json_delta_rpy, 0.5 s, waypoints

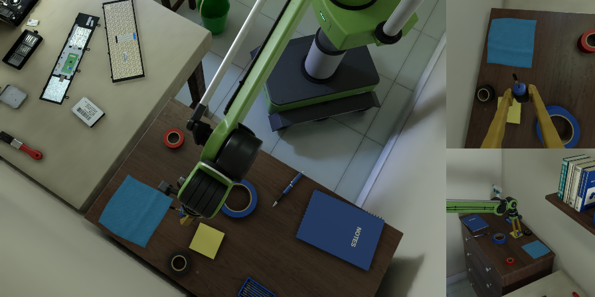R 762 666 937, 24 0 -97, -38 -92 -10, 32. Camera 673 764 1826, -5 -27 -96, -98 22 -2

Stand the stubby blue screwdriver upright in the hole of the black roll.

{"arm": {"position": {"x": 38.2, "y": 82.4, "z": 2.5}, "rotation": {"roll": -12.3, "pitch": -21.3, "yaw": 8.3}, "grip": 0.15}}
